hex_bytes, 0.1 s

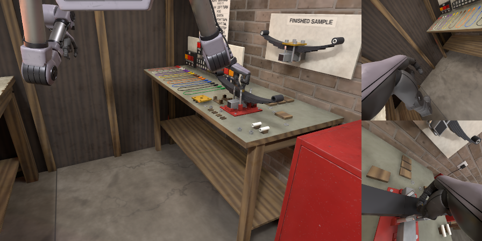R 318 376 1226, 4 99 -13, 100 -5 -6, 0, tips 14 40 123, 20 45 121, 5 45 64, -12 43 56, -28 40 52. L -537 209 1209, 0 100 0, 7 0 -100, 38, tips 15 -10 115, 24 -82 117, 5 -43 74, -11 -40 66, -27 -38 59. Base. Camera 1353, 0 41 91, 100 1 0

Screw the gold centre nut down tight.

7FF7F47FE8537E7A19FFF8008008008008008008008008008008008008008008008008008008008008009BA800800800800800800800800800800800800800800800800800800
